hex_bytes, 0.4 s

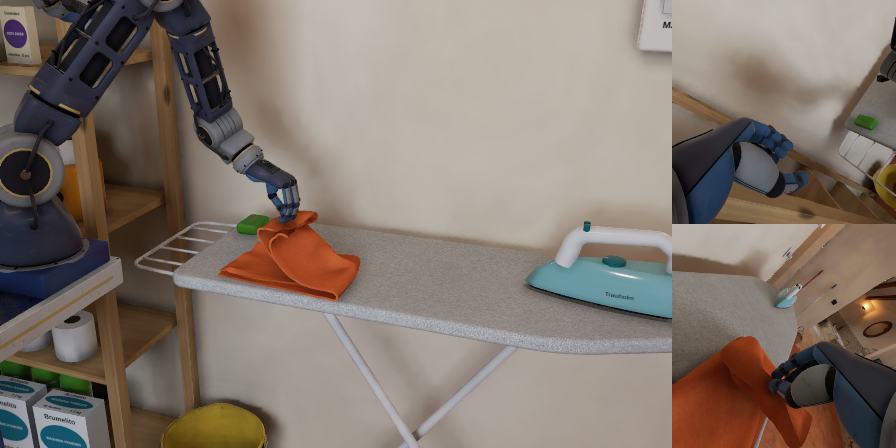R -98 461 1259, 15 99 -5, 91 -16 -37, 0, tips 14 38 102, 18 50 106, 2 45 105, -11 42 103. L -461 169 1367, 9 98 15, -50 17 -85, 30, tips 13 -18 104, 18 -60 105, 3 -61 105, -11 -61 103. Camera 1465, 0 36 93, 100 0 0

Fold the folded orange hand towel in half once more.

7E15DB9707737F47FEFFF800800800800800800800800800800800800800800800800800800A17800800800800800800800800800800800800
